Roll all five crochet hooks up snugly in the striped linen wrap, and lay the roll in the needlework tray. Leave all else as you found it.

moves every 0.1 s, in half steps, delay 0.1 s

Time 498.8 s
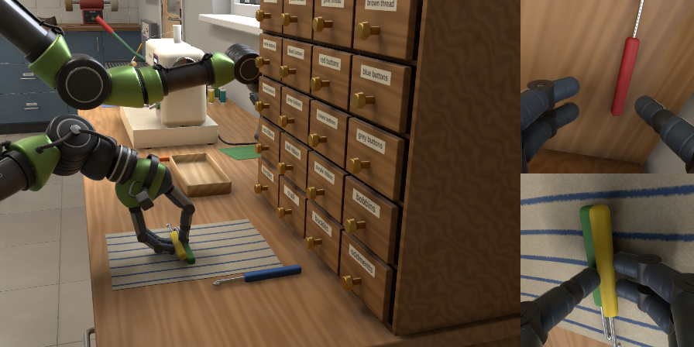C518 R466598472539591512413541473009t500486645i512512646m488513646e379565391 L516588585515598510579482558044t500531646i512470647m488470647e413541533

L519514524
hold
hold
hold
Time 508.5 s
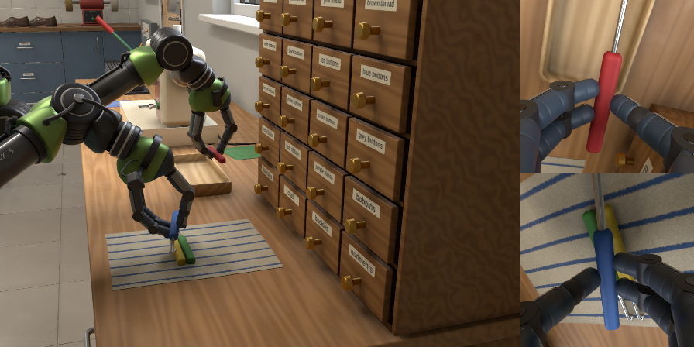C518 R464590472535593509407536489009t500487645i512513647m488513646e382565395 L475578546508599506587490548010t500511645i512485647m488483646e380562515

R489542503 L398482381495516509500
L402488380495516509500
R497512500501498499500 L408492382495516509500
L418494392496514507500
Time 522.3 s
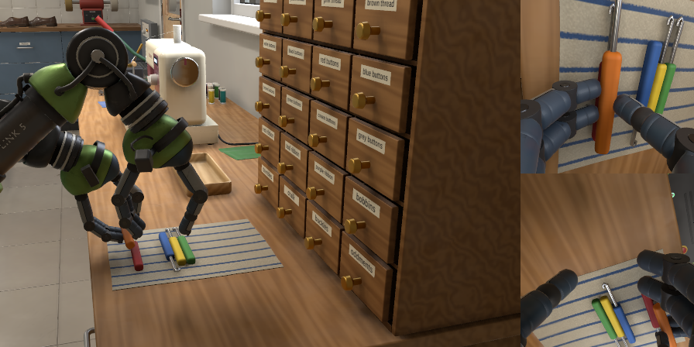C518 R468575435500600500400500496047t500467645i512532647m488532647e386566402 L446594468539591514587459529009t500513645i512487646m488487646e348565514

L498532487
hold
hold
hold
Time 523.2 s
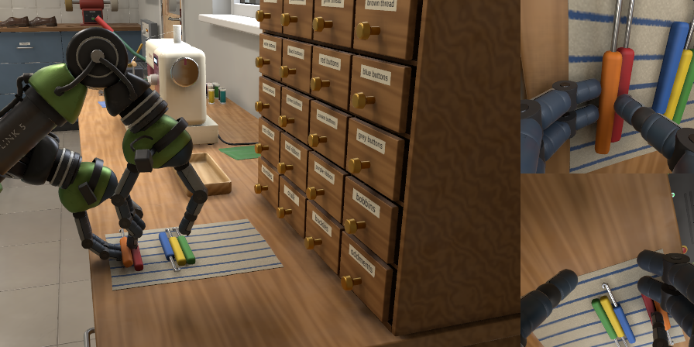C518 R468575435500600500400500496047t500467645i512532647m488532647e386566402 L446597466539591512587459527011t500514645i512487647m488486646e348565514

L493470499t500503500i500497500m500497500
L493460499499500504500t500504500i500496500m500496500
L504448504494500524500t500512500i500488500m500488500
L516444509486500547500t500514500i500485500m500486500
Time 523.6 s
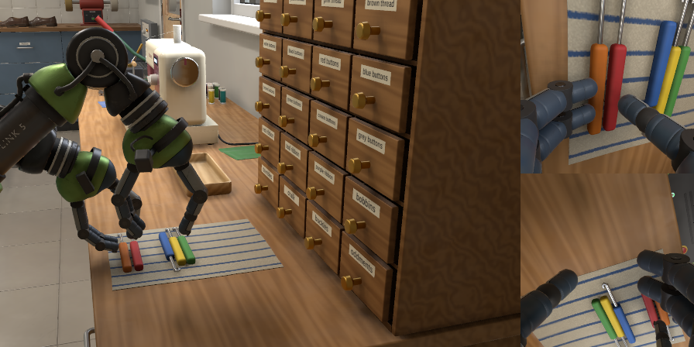C518 R468575435500600500400500496047t500467645i512532647m488532647e386566402 L445592466537592512588461527019t500518645i512483647m488483647e348565514

L527466515482500560500
L529496513480502561500t500506500
L520508511486502544500m500497500
hold
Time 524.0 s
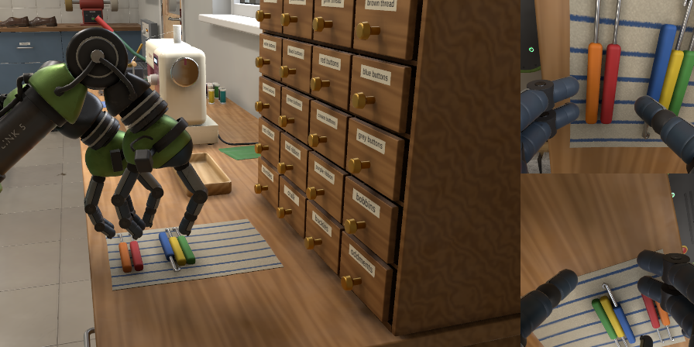C518 R468575435500600500400500496047t500467645i512532647m488532647e386566402 L449588468506600502595493530044t500531645i512469647m488470647e359565505

hold
hold
hold
hold
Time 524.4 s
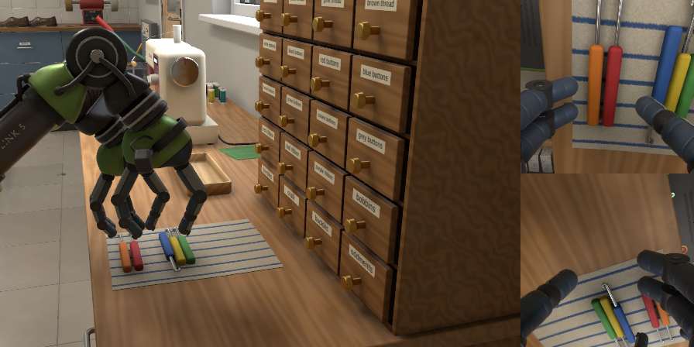C518 R468575435500600500400500496047t500467645i512532647m488532647e385566402 L449589468500600500596500529046t500531645i512469647m488469647e363565503

hold
L497522500
L494544500500498500500
L493556499
L494552500
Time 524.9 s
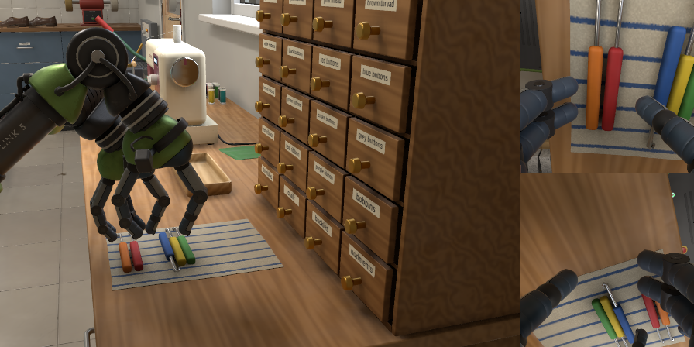C518 R468575435500600500400500496047t500467645i512532647m488532647e386566402 L449593468500600500595500530046t500531645i512469647m488469647e361565504

L497536500
hold
hold
hold
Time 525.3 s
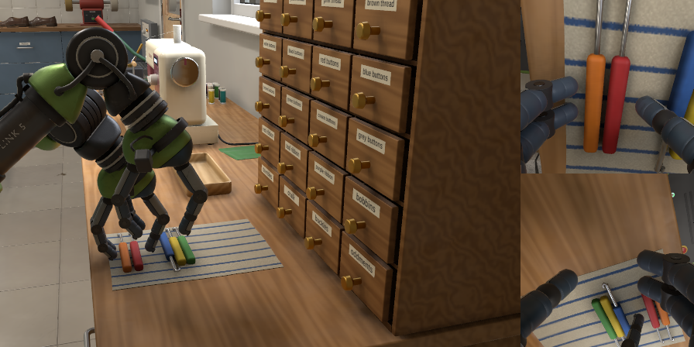C518 R468575435500600500400500496047t500467645i512532647m488532647e386566402 L449599468500600500595500530046t500531645i512469647m488469647e360565505

hold
L499500499t500496500i500504500m500504500
Li500505500m500505500
Lt500495500i500505500m500505500
Lt500496500i500505500m500505500
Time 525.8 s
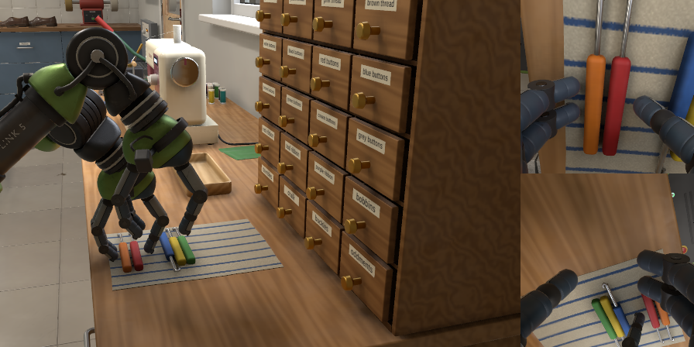C518 R468575435500600500400500496047t500467645i512532647m488532647e386566402 L449599468500600500595500530040t500529645i512471647m488472647e360565505

L497500500t500496500i500505500m500505500
Lt500496500i500505500m500505500
Lt500496500i500505500m500505500
Lt500496500i500505500m500505500
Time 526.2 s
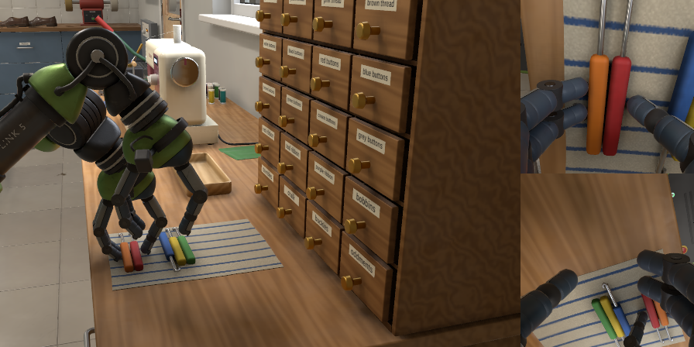C518 R468575435500600500400500496047t500467645i512532647m488532647e386566402 L448599468500600500595500530030t500524645i512477647m488477647e360565505

Lt500496500i500505500m500505500
L500498500t500499500i500501500m500501500
L500488500t500495498i500503498m500503498
L501476501t500491496i500506497m500506497
L510462504t500489496i500508497m500508497
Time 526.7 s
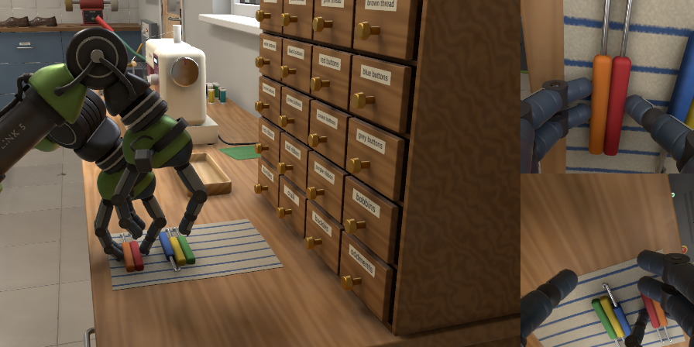C518 R468575435500600500400500496047t500467645i512532647m488532647e386566402 L449599468500600500595500530025t500522646i512480647m488480647e360565505

L519454507
L530458509i500508498m500508498
L534466510500502500500
L527480509
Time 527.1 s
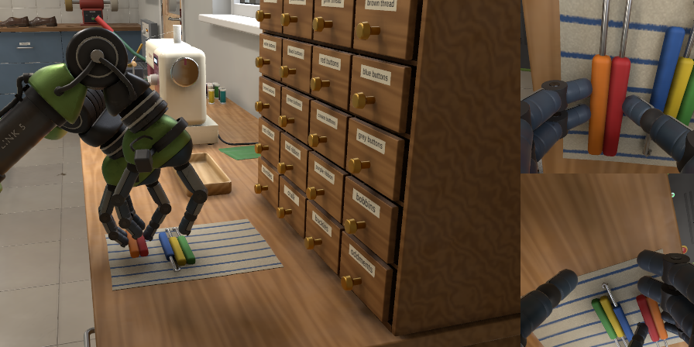C518 R468575435500600500400500496047t500467645i512532647m488532647e386566402 L451592469500600500595500530024t500521645i512480646m488480646e363565503

Lt500491497
hold
R497498500
hold
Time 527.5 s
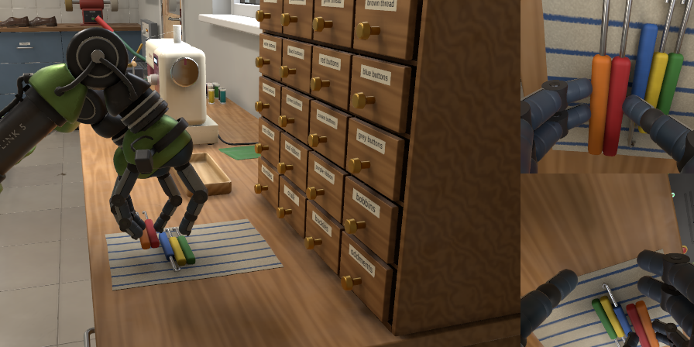C518 R468575435500600500400500496047t500467645i512532647m488532647e385566402 L455590470500600500596500530023t500521644i512480646m488480646e366565502

hold
hold
Lm500509497
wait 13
Li500509497
hold
hold
Lt500491498
hold
hold
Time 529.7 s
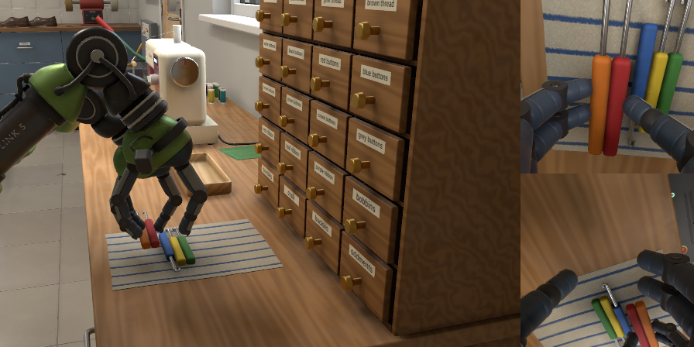C518 R468575435500600500400500496047t500467645i512532647m488532647e385566402 L455590470500600500596500529023t500521645i512481646m488481646e366565502

Lt500491497i500508498m500508498
hold
hold
Lm500508497
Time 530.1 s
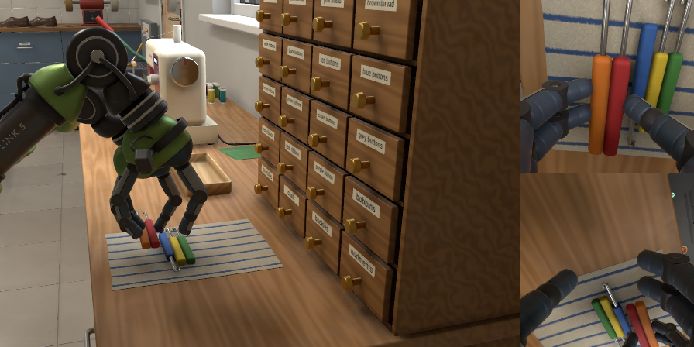C518 R468575435500600500400500496047t500467645i512532647m488532647e385566402 L455590470500600500596500529023t500521645i512480646m488481646e366565502

hold
hold
hold
hold
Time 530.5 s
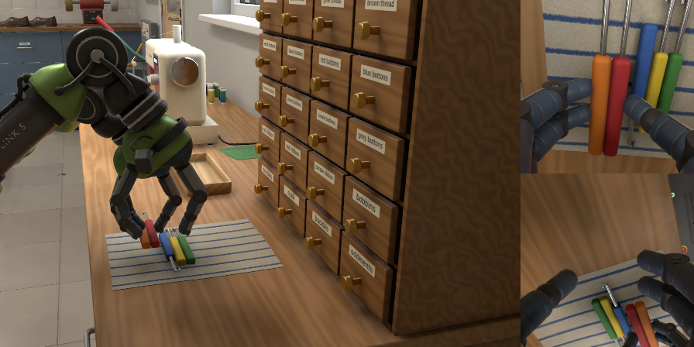C518 R468575435500600500400500496047t500467645i512532647m488532647e385566402 L455590470500600500596500529023t500521645i512480646m488481646e366565502

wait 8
L514502505
L531504510500498500500
L547512514
L550520517
L537526513
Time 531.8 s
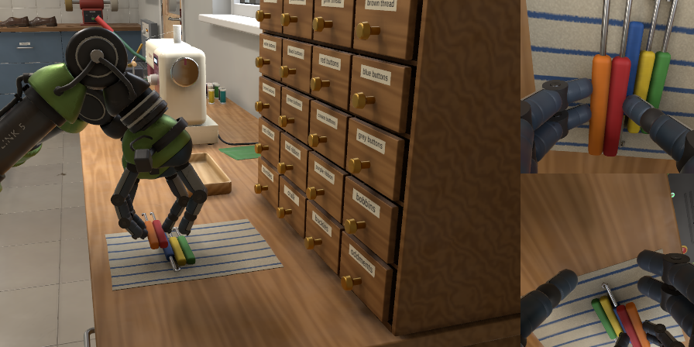C518 R468575435500600500400500496047t500467645i512532647m488532647e385566402 L459591471500600500595500530023t500521645i512480646m488481646e369564501

L521526509
L507518504m500508498
hold
hold
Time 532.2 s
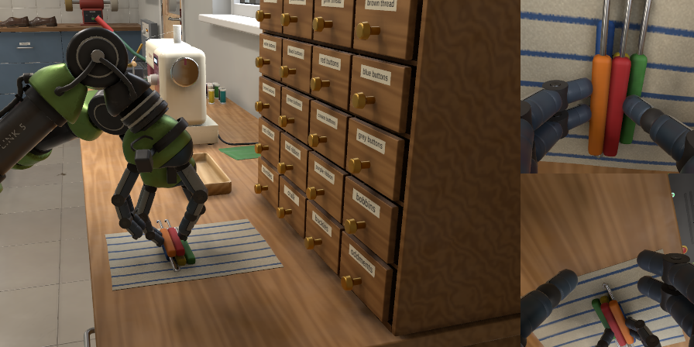C518 R468575435500600500400500496047t500467645i512532647m488532647e385566402 L464595473499600500595501530023t500521645i512480646m488481646e372564500

hold
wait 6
Rt500505500i500495500m500495500 Lt500495499i500505499m500505499
Lt500499500i500501500m500501500
Rt500505500i500495500m500495500 Lt500501500i500499500m500499500
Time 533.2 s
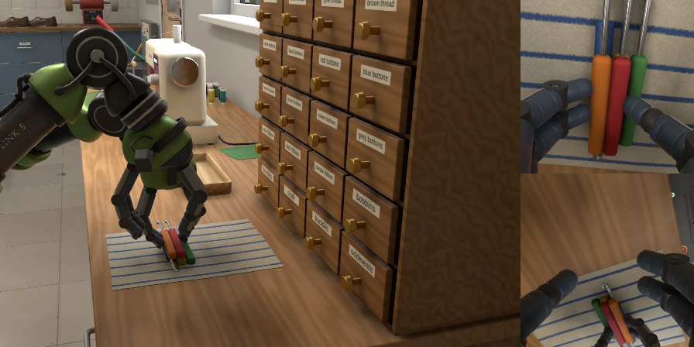C518 R468575435500600500400500496045t500468645i512531647m488531647e385566402 L464596473500600500595500530024t500521645i512480647m488480647e372564500

Rt500505500i500495500m500495500 Lt500503500i500497500m500497500
Rt500502500i500499500m500499500 Lt500504500i500496500m500496500
Rt500505499i500496499m500496499
Rt500501500i500499500m500499500 Lt500501500i500497500m500497500
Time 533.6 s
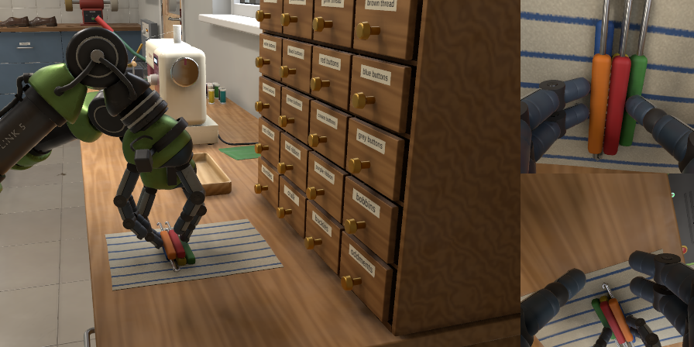C518 R468575435500600500400500496034t500474645i512525647m488525647e385566402 L464596473500600500595500530030t500524645i512477647m488477647e372564500

Rt500505499i500496499m500496499 Lt500501500
Rt500501500i500500501m500500501
Rt500505499i500497499m500497499
Rt500498501i500500501m500500501 L499494499
L499488499
L497480500
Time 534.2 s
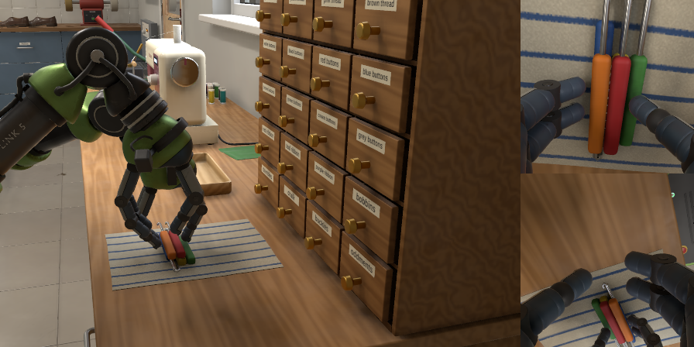C518 R468575435500600500400500496027t500478645i512522646m488522646e385566402 L464595473500600500595500530035t500526645i512475647m488475647e372564500

L499470501
R492504506499498501500 L492464503500500503500
R478514518497492506500 L478464506499500507500
R460528534497484511500 L452472513497500511500
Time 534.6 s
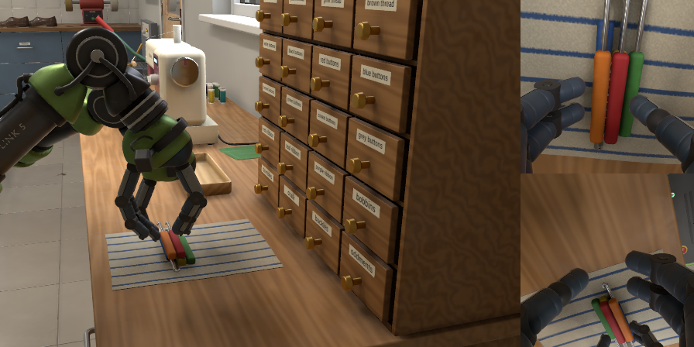C518 R468575435500600500400500496029t500476646i512523647m488523647e385566402 L464591473500600500595501530035t500526645i512475647m488475647e373563500

R439542550496478516500 L424486519496500516500
R425550561496476518500 L403498527495500517500
R417554567498474520500 L395504530493500519500
R422552564498476520500 L402506528493500519500
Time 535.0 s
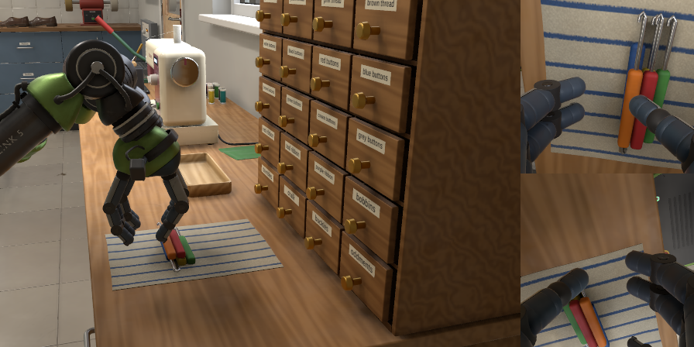C518 R458582443491600497402490484029t500476646i512523647m488523647e382565399 L452589476491600497595509530035t500526645i512475647m488475647e365565503

R436544553499478518500 L419506522493502519500
R454532537499482516500 L441506516496502516500
R475516520
R488506510 L484500502
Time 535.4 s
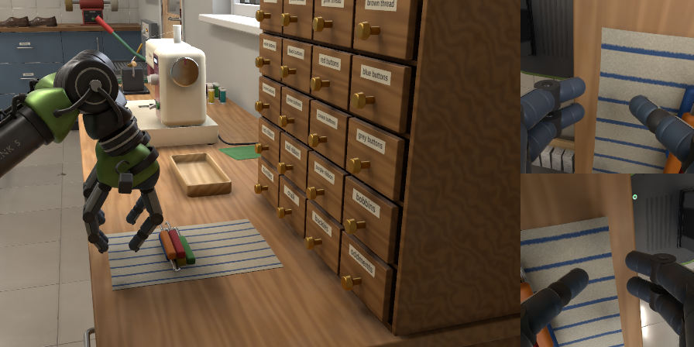C518 R448589451482598494405481473029t500476646i512523647m488523647e382565398 L439589479482598494594519529035t500526645i512475647m488475647e359565506

R494500503
hold
hold
R499512499 L497514500t500498500i500502500m500502500
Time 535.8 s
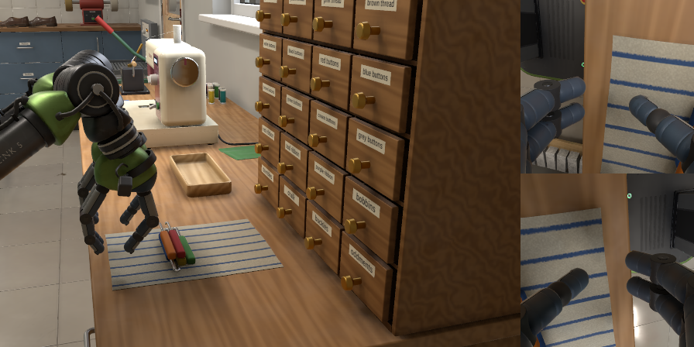C518 R446590452480598494407479471029t500476646i512523647m488523647e382565398 L437590480480598494594520529035t500526645i512475647m488475647e358566506

R499526499 L497528500t500497499i500503499m500503499
R497540500 L497540500t500498500i500502500m500502500
R496546499 L497544500t500496499i500503499m500503499
R496542499 L497540500t500501500i500500501m500500501
